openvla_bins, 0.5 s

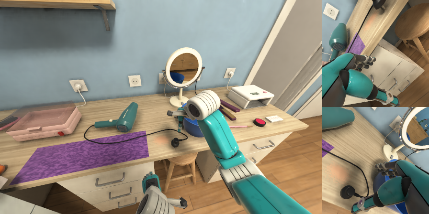R 64 61 410, -20 80 56, -1 -58 82, 63, tips 10 -8 81, 14 69 82, 3 70 83, -8 70 80, -19 69 68. L -19 274 357, 0 80 60, 21 59 -78, 63, tips 10 8 81, 14 -69 82, 3 -70 83, -8 -70 80, -19 -69 68. Head -12 37. Camera 453, 0 -80 -60

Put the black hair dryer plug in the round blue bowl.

128 148 143 128 128 128 255 128 128 128 128 128 128 128 128 128 128 128 128 128 128 128 128 148 143 128 128 128 255 128 128 128 128 128 128 128 128 128 128 128 128 128 128 128 128 128
